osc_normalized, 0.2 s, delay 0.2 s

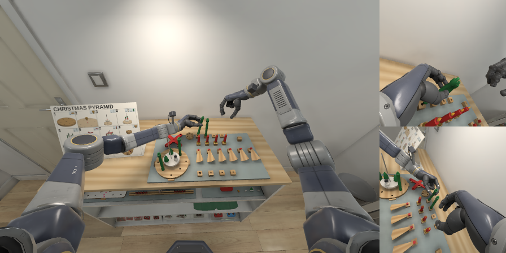R 634 -187 231, -16 14 -98, 67 74 0, 32, tips 14 24 124, 24 70 125, 7 70 125, -10 40 66, -21 39 59. L 678 -57 135, -1 -97 -26, -100 1 0, 10, tips 15 -34 124, 24 -60 125, 6 -60 125, -10 -42 56, -22 -42 51. Base. Camera 119 0 614, 74 1 -67, 1 -100 0

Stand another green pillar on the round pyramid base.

[0.000, 0.000, 0.000, 0.000, 0.000, 0.000, 0.34, 0.000, 0.000, 0.000, 0.000, 0.000, 0.000, 0.000, 0.000, 0.000, 0.000, 0.000, 0.000, 0.000, 0.000, 0.000, -0.012, 0.017, 0.069, 0.000, 0.000, 0.000, 1.00, 0.000, 0.000, 0.000, 0.000, 0.000, 0.000, 0.000, 0.000, 0.000, 0.000, 0.000, 0.000, 0.000, 0.000, 0.000, 0.000, 0.000, 0.000]
